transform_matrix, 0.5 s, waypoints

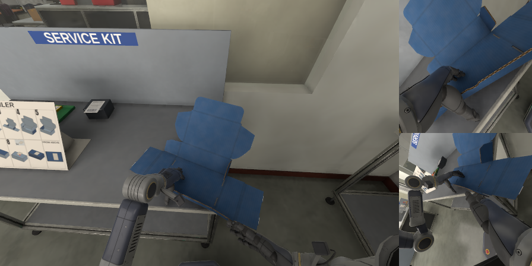R 166 -101 945, -26 94 -21, 90 15 -41, 30, tips 55 103 75, 26 143 97, 4 153 101, -18 145 98, -40 123 85. L 408 82 866, 0 1 -100, -89 45 1, 96, tips 15 12 123, 21 -106 124, 3 -114 124, -12 -106 122, -28 -104 103. Base. Camera 109 -4 1476, 71 -3 -70, -5 -100 0
right matrix: 0.350 0.901 -0.258 0.166 0.298 0.154 0.942 -0.101 0.888 -0.407 -0.214 0.945; gripper: 0.030; thumb: 0.055 0.103 0.075; index: 0.026 0.143 0.097; middle: 0.004 0.153 0.101; ring: -0.018 0.145 0.098; little: -0.040 0.123 0.085
left matrix: -0.454 -0.891 -0.003 0.408 -0.891 0.454 0.014 0.082 -0.011 0.009 -1.000 0.866; gripper: 0.096; thumb: 0.015 0.012 0.123; index: 0.021 -0.106 0.124; middle: 0.003 -0.114 0.124; ring: -0.012 -0.106 0.122; little: -0.028 -0.104 0.103
base: 0.000 0.000 0.000

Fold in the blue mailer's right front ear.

right matrix: 0.352 0.897 -0.266 0.166 0.291 0.165 0.942 -0.102 0.889 -0.409 -0.203 0.945; gripper: 0.029; index: 0.027 0.143 0.097; middle: 0.005 0.154 0.102; little: -0.039 0.123 0.085
left matrix: -0.458 -0.888 -0.036 0.414 -0.889 0.457 0.025 0.077 -0.006 0.044 -0.999 0.855; thumb: 0.015 0.013 0.123; middle: 0.006 -0.105 0.126; ring: -0.012 -0.107 0.122; little: -0.028 -0.105 0.102
base: 0.000 -0.001 0.000
